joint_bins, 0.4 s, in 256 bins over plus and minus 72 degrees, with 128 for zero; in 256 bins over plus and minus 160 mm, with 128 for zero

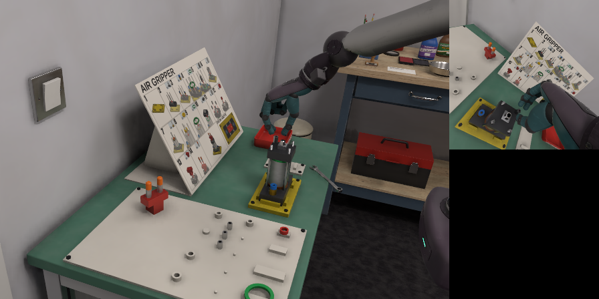R joints -3 7 -16 112 19 27 -26, 511 -61 167, -1 0 -100, 100 -2 -1, 14, tips 15 32 124, 23 61 125, 6 61 125, -10 40 66, -21 39 60. Torso joints 634. Base. Camera 344 881 588, 27 -85 -46, -94 -33 6

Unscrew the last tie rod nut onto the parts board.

94 131 106 127 70 138 225 39 128 128 128 128 128 128 128 128 128 128 128 128 128 128 128 128 128 128 128
